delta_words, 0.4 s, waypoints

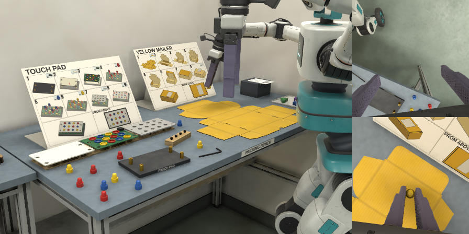R 150 418 1814, -25 96 9, 37 1 93, 18. L 133 221 945, 0 100 0, -22 0 -98, 128. Base. Camera 1354, 0 30 95, 100 0 0

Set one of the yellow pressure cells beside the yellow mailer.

R left 8 down 12 near 149 tipaway 1 ccw 11 tipleft 5 close 6 L right 0 B500500500
